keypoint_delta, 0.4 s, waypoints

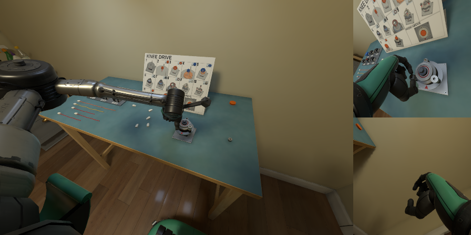R 555 320 120, 54 71 45, 8 -58 81, 15, tips 17 26 107, 17 68 108, 6 43 74, -10 40 66, -21 39 60. L -20 385 370, -1 100 0, 18 0 -98, 6, tips 17 -32 107, 21 -63 107, 7 -43 67, -10 -41 60, -22 -40 54. Base. Head 22 36. Camera 453, -3 68 74, 100 5 0

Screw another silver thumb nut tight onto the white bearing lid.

R500501500500497503499502496t500500500i500499500m500500499r500500500l500500500 L501500497511500513485500486t501498499i498503500m499500507r500500506l500501506 B500500500
